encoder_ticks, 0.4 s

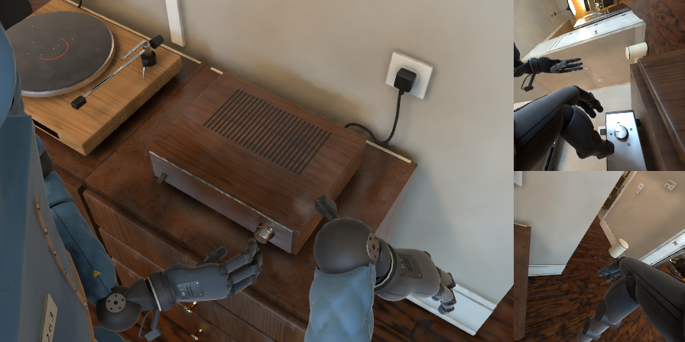R joints 71 15 -71 93 -152 87 -112, 604 -19 219, 0 0 -100, 100 0 0, 96, tips 17 -13 122, 29 106 124, 6 107 125, -18 107 121. L joints 2 20 -61 101 -90 -77 39, 401 156 88, 64 71 -30, -76 53 -38, 57, tips 17 -10 124, 27 -84 125, 6 -83 125, -16 -84 121. Torso joints 255. Camera 343 -323 965, 12 60 -79, 98 -19 0
2860,2221,1240,3103,316,3038,771,96,17,-13,122,29,106,124,6,107,125,-18,107,121,2074,2271,1351,3192,1027,1171,2494,57,17,-10,124,27,-84,125,6,-83,125,-16,-84,121,255

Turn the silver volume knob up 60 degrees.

2860,2221,1240,3103,316,3038,771,96,17,-13,122,29,106,124,6,107,125,-18,107,121,2137,2281,1337,3013,929,1162,2583,57,17,-10,124,27,-84,125,6,-83,125,-16,-84,121,255
